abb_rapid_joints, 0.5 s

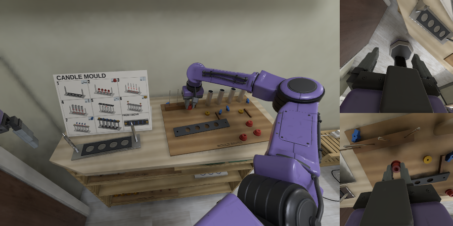R joints 131 67 41 90 -55 -88 67, 538 -459 936, 14 -6 -99, -42 -91 0, 23. L joints 158 14 23 90 5 -90 49, 511 185 1106, 0 0 -100, 0 -100 0, 94. Torso joints 705. Base. Head -34 43. Camera 118 -47 1426, 60 -41 -69, -56 -83 0
T_ROB_R: MoveAbsJ [131.5,67.1,41.0,90.3,-55.0,-87.6,67.4], vmax, fine, tool0;
T_ROB_R: g_MoveTo 23.4;
T_ROB_L: MoveAbsJ [157.8,13.9,23.0,89.6,5.1,-89.7,49.4], vmax, fine, tool0;
T_ROB_L: g_MoveTo 94.0;
Set_torso [705.2];
Set_base [0.0,0.0,0.0];
Set_head [-34.1,43.4];

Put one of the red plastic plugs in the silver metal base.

T_ROB_R: MoveAbsJ [131.3,55.0,46.8,97.1,-51.5,-85.7,66.9], vmax, fine, tool0;
T_ROB_R: g_MoveTo 0.4;
T_ROB_L: MoveAbsJ [157.7,13.9,23.0,89.6,5.0,-89.5,49.3], vmax, fine, tool0;
